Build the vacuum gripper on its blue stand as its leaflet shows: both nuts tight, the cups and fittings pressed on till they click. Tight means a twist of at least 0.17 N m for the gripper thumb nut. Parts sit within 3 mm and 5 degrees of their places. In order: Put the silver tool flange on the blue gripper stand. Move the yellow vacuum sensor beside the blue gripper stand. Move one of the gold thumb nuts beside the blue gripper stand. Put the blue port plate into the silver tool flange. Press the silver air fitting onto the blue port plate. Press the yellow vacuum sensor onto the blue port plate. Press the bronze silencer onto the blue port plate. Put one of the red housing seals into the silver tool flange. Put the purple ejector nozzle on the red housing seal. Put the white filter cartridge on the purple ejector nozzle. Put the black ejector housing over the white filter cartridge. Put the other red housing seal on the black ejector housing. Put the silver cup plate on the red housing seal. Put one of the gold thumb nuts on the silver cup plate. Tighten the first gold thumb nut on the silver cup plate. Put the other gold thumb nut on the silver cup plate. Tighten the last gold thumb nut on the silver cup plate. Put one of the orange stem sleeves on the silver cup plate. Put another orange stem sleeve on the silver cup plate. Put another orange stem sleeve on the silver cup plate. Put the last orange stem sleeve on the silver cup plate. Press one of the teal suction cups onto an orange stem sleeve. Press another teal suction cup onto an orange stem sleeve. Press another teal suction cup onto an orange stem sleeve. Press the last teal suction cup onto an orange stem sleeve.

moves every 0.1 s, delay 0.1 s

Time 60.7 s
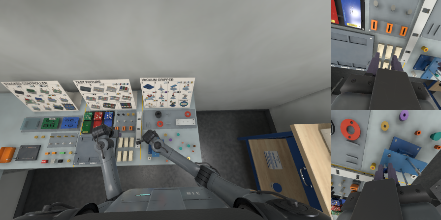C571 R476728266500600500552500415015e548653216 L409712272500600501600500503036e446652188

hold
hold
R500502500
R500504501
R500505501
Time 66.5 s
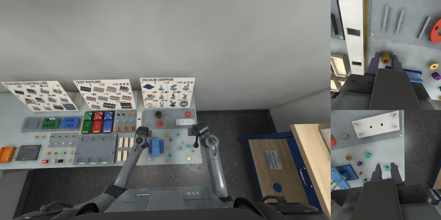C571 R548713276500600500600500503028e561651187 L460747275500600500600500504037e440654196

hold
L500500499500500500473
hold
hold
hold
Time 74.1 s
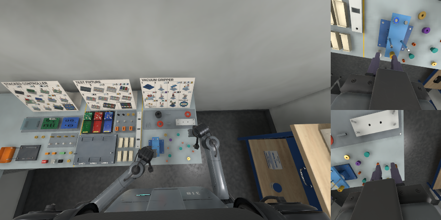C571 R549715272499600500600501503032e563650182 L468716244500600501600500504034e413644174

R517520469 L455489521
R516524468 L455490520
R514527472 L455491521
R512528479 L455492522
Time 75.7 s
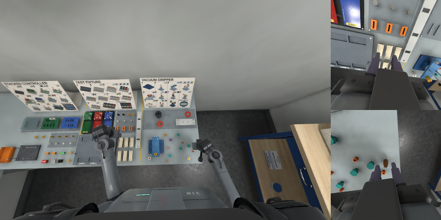C571 R560738254500600500600500503032e578644174 L410713272500600501600500504034e446652188

R500501500
R500507500
R500513500
R499517500
R499519499
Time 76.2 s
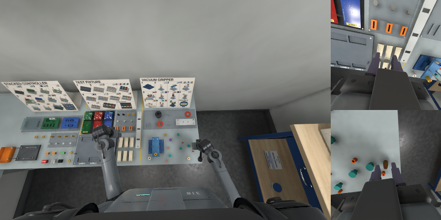C571 R560742254500600500600500503032e580645176 L410713272500600501600500504034e446652188

R500515499
R501510500
hold
R500501500
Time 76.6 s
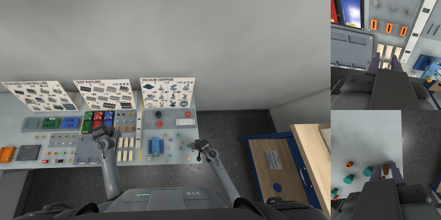C571 R560748254500600500600500502032e580646179 L410713272500600501600500504034e446652188

hold
R500500500500500500475
hold
hold
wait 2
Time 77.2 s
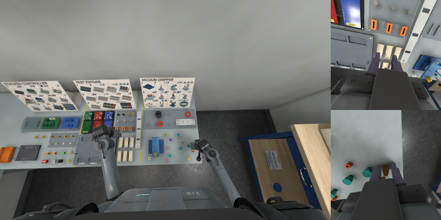C571 R560748254500600500600500503016e580646179 L410713272500600501600500504034e446652188

hold
hold
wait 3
R499494499
R498486499500499500500
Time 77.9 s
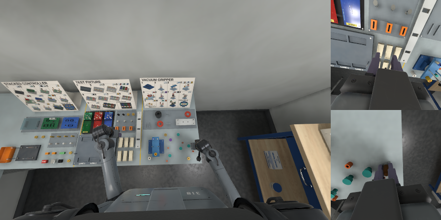C571 R560748254500600500600500503016e580646178 L410713272500600501600500504034e446652188

R490480501500494500500 L500500500
R481477503500489499500
R469476504499486499500
R460477506499484500500
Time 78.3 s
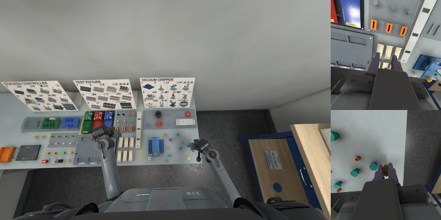C571 R553738254500600500599499514016e582645178 L410713272500600501600500504034e446652188

R455480508500482501500
R454482508500482501500
R453484508500482500500
R451485509500482500500
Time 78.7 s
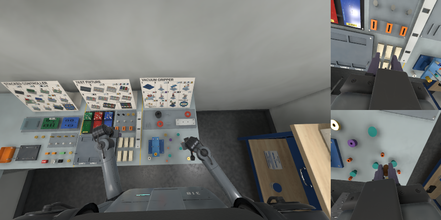C571 R533730257500600500592500540016e582649188 L410713272500600501600500504034e446652188

R451486510500482500500
R450487509499482501500
R450489509499483501500
R449491509500483500500
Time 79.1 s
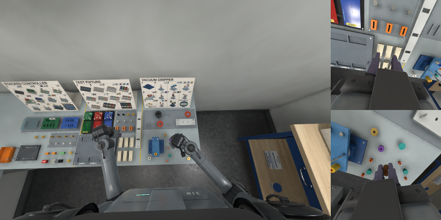C571 R511724262500600500577500564016e573653200 L410713272500600501600500504034e446652188

R451493509500483500500
R455496509500483500500
R460501507500485501500
R466506506500488501500
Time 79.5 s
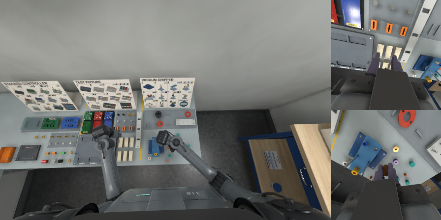C571 R490721265500600500558500581016e560655213 L410713272500600501600500504034e446652188

R478511504500491500500
R490515503500495500500
R497514501
R499511500500499501500
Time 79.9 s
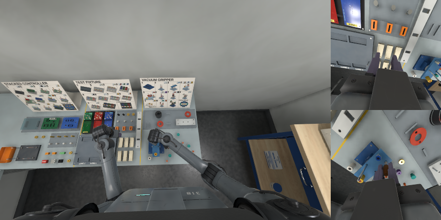C571 R482727267500600500548500587016e556654219 L410713272500600501600500504034e446652188

R500506500
hold
hold
hold
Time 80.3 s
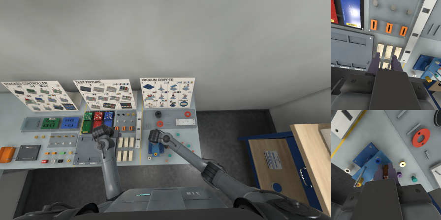C571 R482729267500600500548500588016e556654220 L410713272500600501600500504034e446652188

hold
R500502500
R500503500
R500504501
R500504500
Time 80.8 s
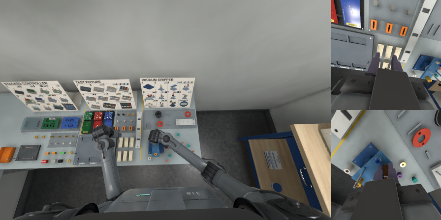C571 R482730267500600500548500588016e556654220 L410713272500600501600500504034e446652188

R499504500
R500504499
hold
R500501499
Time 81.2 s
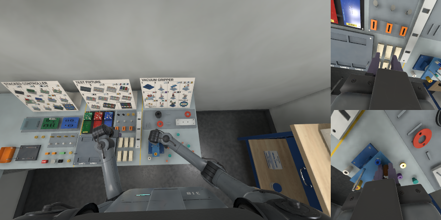C571 R482732267500600500548500588016e556654221 L410713272500600501600500504034e446652188

hold
hold
R500502500
R500504500
R500505500
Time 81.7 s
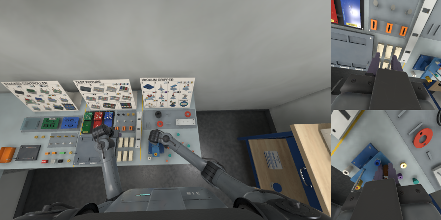C571 R481732267500600500548500588016e556654221 L410713272500600501600500504034e446652188

R500506500
R500507499
R500507499
hold
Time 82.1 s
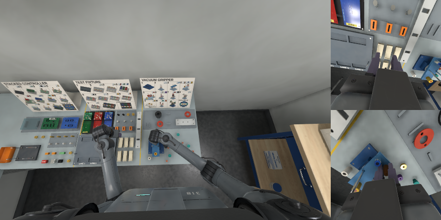C571 R481734268499600500548501588016e555654222 L410713272500600501600500504034e446652188

hold
hold
R501501498
R501498498500500499515
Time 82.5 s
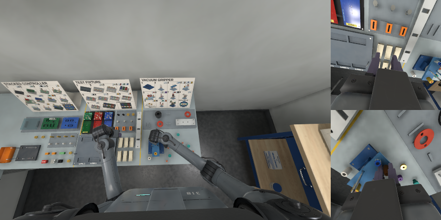C571 R481734268499600500548501588016e555654221 L410713272500600501600500504034e446652188

R501498498500500499513
R501499499
hold
R500499500
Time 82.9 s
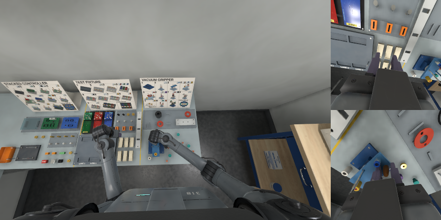C571 R482733267500600500548500588029e556654221 L410713272500600501600500504034e446652188

R499491500
R499482500
R501475500500501500500
R505472502500502500540
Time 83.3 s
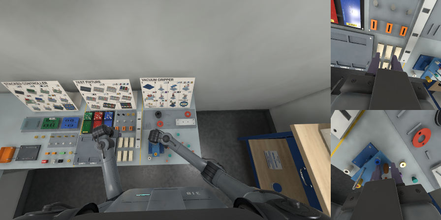C571 R482726267500600500548500588029e556654219 L410713272500600501600500504034e446652188

R514478510500505500540
R524487518500509500540
R533495526500511500540
R536500530500512500540
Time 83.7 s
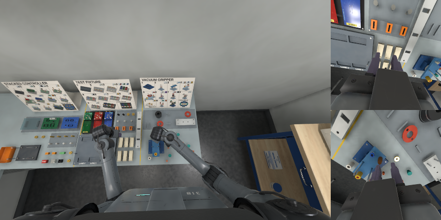C571 R490719273500600500557500582030e558654214 L410713272500600501600500504034e446652188

R538503532500512499533
R538505533500513499500
R537507534500513500500
R536508534500512500500
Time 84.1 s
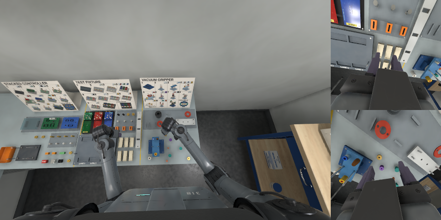C571 R507721287500600499571500570070e559654215 L410713272500600501600500504034e446652188

R537509533501512500500
R537510532501513500500
R539511532500513499500
R539512532500513499500
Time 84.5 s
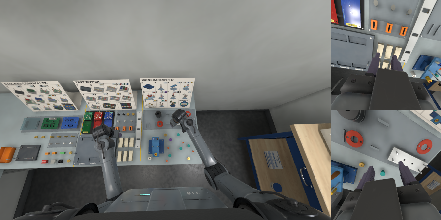C571 R523725302500600499584501555070e560654222 L410713272500600501600500504034e446652188

R539515531501513500500
R537517530501512500500
R534518529500512500500
R531518527500511500500
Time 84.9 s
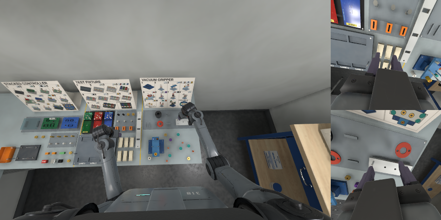C571 R542734317499600499593501536070e562652233 L410713272500600501600500504034e446652188

R525519519501509499500
R518519512501507499500
R508517506500504500500
R502513503
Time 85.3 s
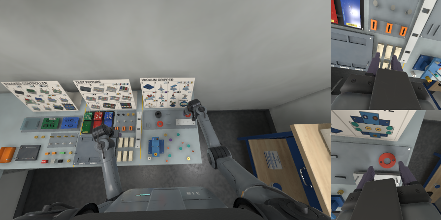C571 R550741323500600500597500526070e564649242 L410713271500600501600500504034e446652188

R499507501
hold
R500500500
hold
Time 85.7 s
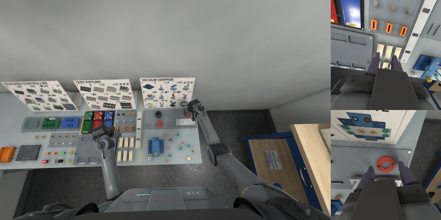C571 R550744323500600500597500525070e563648243 L410713272500600501600500504034e446652188

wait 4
R500500499
hold
hold
hold
R500506500500501500500
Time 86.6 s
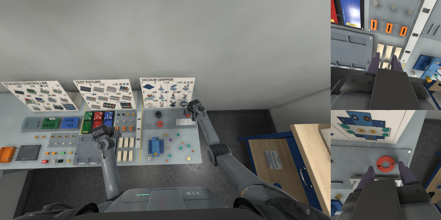C571 R550744323500600500597500525070e564648243 L410713272500600501600500504034e446652188

R500511500
R499510500
R500508501
hold
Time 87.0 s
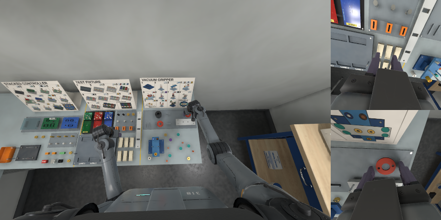C571 R550748323500600500597500524070e563647246 L410713272500600501600500504034e446652188

R500501500
hold
R500500500500500500476
hold
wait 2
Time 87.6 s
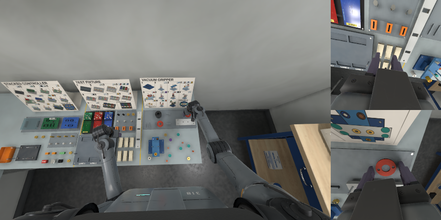C571 R550748323500600500597500524070e563647246 L410713272500600501600500504034e446652188

hold
hold
hold
hold
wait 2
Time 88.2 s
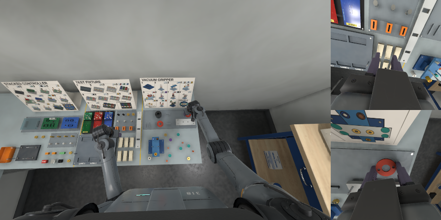C571 R550748323500600500597500524056e563647246 L410713272500600501600500504034e446652188

R500494499
R499486498
R494480493500501500500e504508481
R486476486500502500500
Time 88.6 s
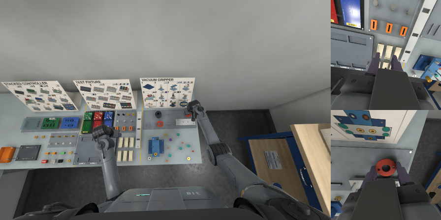C571 R549743322500600500597500524056e564649241 L410713272500600501600500504034e446652188

R477475478500503500500
R470475472500503500500
R466475468500503500500
R466476465499503500500
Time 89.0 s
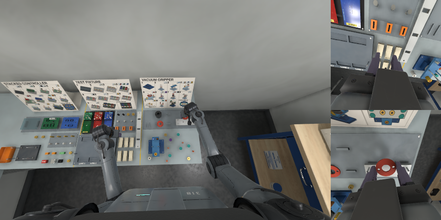C571 R537731311500600501598500520056e561653226 L410712272500600501600500504034e446652188

R465479465499504500500
R464480465500504500500
R465480464500503500500
R467481464499503500500
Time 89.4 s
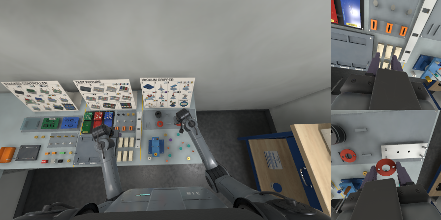C571 R522721295500600501599500515056e561655213 L410712272500600501600500504034e446652188

R466481464499503500500
R465482464500503501500
R465484465500503501500
R465486466499503500500
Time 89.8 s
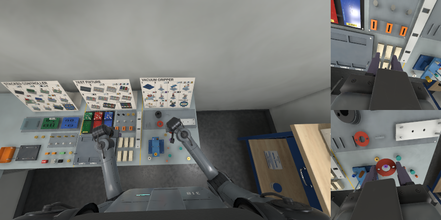C571 R507713279500600501600500510056e563654207 L410713271500600501600500504034e446652188

R464487466499503500500
R463488466500503500500
R464489466500503500500
R466491468500503500500
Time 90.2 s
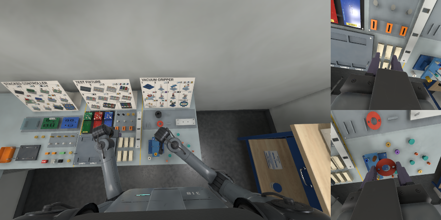C571 R491708264500600501600499505056e563655209 L410712272500600501600500504034e446652188

R470496472499503501500
R476501476499502501500
R484508483500501500500
R492514491500501500500
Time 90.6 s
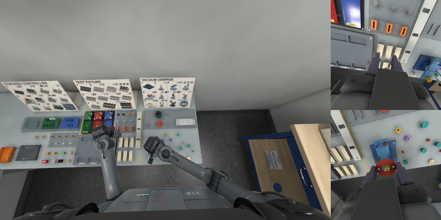C571 R480709253500600500600500502056e561655212 L410712271500600501600500504034e446652188

R497514497
R499511498
R500506499
hold
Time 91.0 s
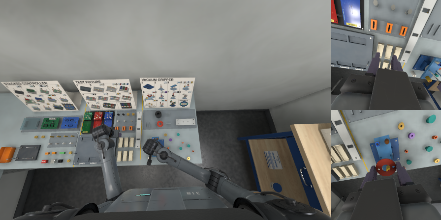C571 R479713252500600500600500501056e560655211 L410712272500600501600500504034e446652188

hold
hold
R500501501
R501503501
R500504501
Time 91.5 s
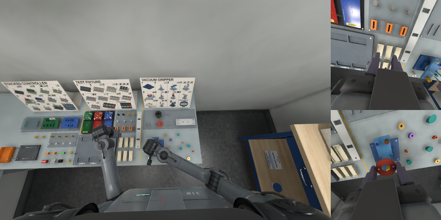C571 R479714252500600500600500501056e560655211 L410712272500600501600500504034e446652188

R500504500
R500504501
R500504501
R500502500
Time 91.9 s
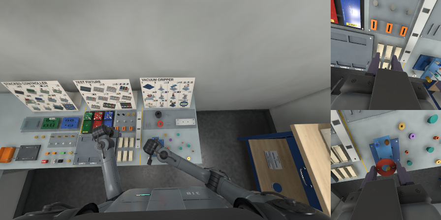C571 R480716253500600500600500501056e560655211 L410712272500600501600500504034e446652188

hold
hold
R500504500
R500510499
R500516500
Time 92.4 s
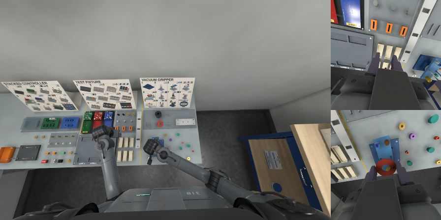C571 R480717252500600500600500501056e560655211 L410712272500600501600500504034e446652188

R500521501
R500524500
R500523499
R500520500
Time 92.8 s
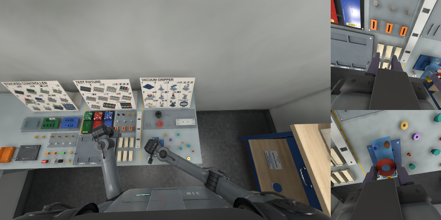C571 R480727252500600500600500501056e558655211 L410712272500600501600500504034e446652188

R500516500
R500512499
R500508499
R500504500
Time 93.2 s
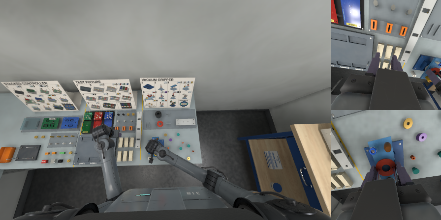C571 R480733252500600500600500501056e557655211 L410712272500600501600500504034e446652188

hold
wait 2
R500500500500500500515
R500500500500500500513
hold
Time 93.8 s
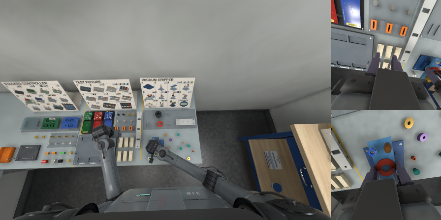C571 R480734252500600500600500501057e557655211 L410712272500600501600500504034e446652188

hold
hold
hold
R500497500
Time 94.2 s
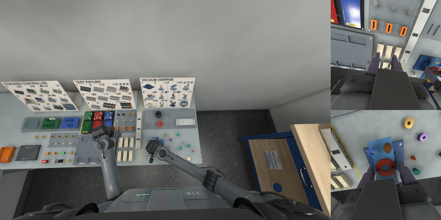C571 R480734252500600500600500501069e557655211 L410712272500600501600500504034e446652188

R500491500
R500483500
R500477500
R500471501
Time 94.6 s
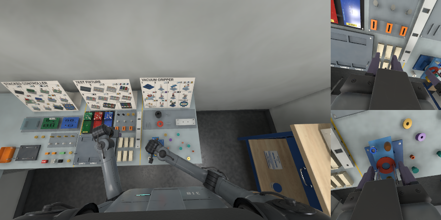C571 R479728252500600500600500501069e558655211 L410712272500600501600500504034e446652188

R500465501
R504465502500498500500
R511470504500496500500
R521481508500493499468
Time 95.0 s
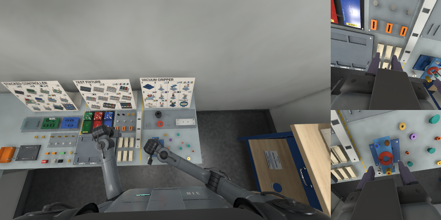C571 R481714253499600500600501503069e562655210 L410712272500600501600500504034e446652188

R529494513500490499500
R535507516500488500500
R536519516500486500500
R533528515500485500500
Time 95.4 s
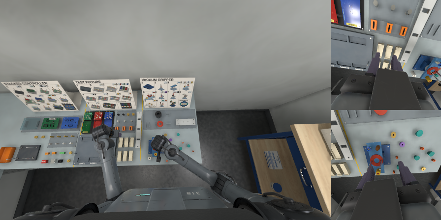C571 R494713259499600500598501519069e568654204 L410712272500600501600500504034e446652188

R529533515500485500500
R525536512500486500500
R519537509501487500500
R513534507501488500500e507500514
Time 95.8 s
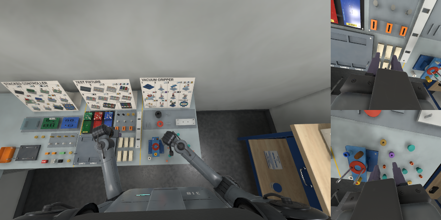C571 R506728265500600499591501540037e570654204 L410712272500600501600500504034e446652188

R508529505500490500500
R505523503500494500500
R502517500500497500500
R501510500
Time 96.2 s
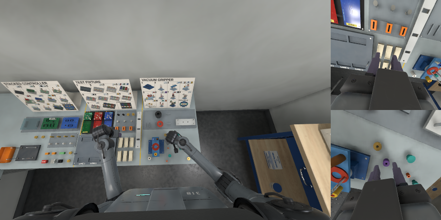C571 R509740266500600500586500552037e571654209 L410713272500600501600500504034e446652188

R500504500
hold
hold
hold
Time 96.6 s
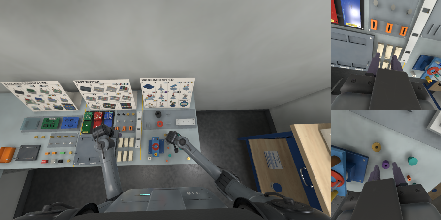C571 R509742266500600500585500552037e571654209 L410713272500600501600500504034e446652188

R500506500
R500513500
R500513500
R500509500
